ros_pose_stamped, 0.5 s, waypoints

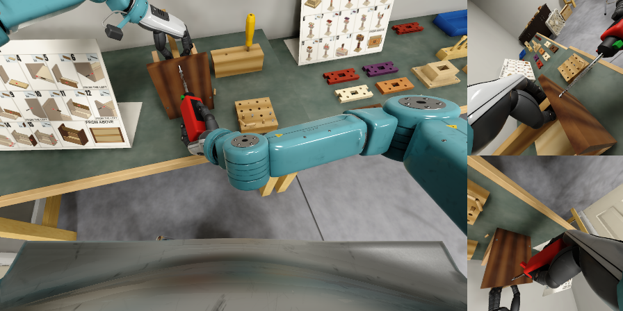R 429 89 993, 94 34 -1, -20 54 -82, 35, tips 15 22 124, 22 72 125, 5 73 125. L 626 154 991, 8 3 -100, -30 96 0, 11, tips 15 -31 124, 21 -58 125, 4 -58 125. Base. Head 0 62. Camera 125 0 1364, 47 0 -88, 0 -100 0
right_pose: {position: {x: 0.4287, y: 0.0895, z: 0.9931}, orientation: {x: -0.431, y: 0.564, z: -0.214, w: 0.671}}
right_gripper: {position: 0.0350}
right_thumb: {thumb_x: 0.0154, thumb_y: 0.0221, thumb_z: 0.1240}
right_index: {index_x: 0.0224, index_y: 0.0717, index_z: 0.1255}
right_middle: {middle_x: 0.0048, middle_y: 0.0727, middle_z: 0.1251}
left_pose: {position: {x: 0.6258, y: 0.1539, z: 0.9915}, orientation: {x: -0.150, y: 0.988, z: 0.007, w: 0.043}}
left_gripper: {position: 0.0111}
left_thumb: {thumb_x: 0.0148, thumb_y: -0.0315, thumb_z: 0.1238}
left_index: {index_x: 0.0207, index_y: -0.0575, index_z: 0.1250}
left_middle: {middle_x: 0.0043, middle_y: -0.0576, middle_z: 0.1246}
base: {forward: 0.0000, left: 0.0000, turn_left: 0.000}
head: {pan: 0.000, tilt: 1.084}

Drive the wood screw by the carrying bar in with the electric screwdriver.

right_pose: {position: {x: 0.4331, y: 0.0908, z: 0.9950}, orientation: {x: -0.431, y: 0.564, z: -0.214, w: 0.671}}
right_gripper: {position: 0.0199}
right_thumb: {thumb_x: 0.0205, thumb_y: 0.0680, thumb_z: 0.1030}
right_index: {index_x: 0.0197, index_y: 0.0389, index_z: 0.1125}
right_middle: {middle_x: 0.0048, middle_y: 0.0548, middle_z: 0.1183}
left_pose: {position: {x: 0.6247, y: 0.1539, z: 0.9915}, orientation: {x: -0.149, y: 0.988, z: 0.007, w: 0.042}}
left_gripper: {position: 0.0000}
left_thumb: {thumb_x: 0.0199, thumb_y: -0.0764, thumb_z: 0.0978}
left_index: {index_x: 0.0196, index_y: -0.0315, index_z: 0.1111}
left_middle: {middle_x: 0.0051, middle_y: -0.0386, middle_z: 0.1135}
base: {forward: -0.0002, left: 0.0000, turn_left: -0.001}
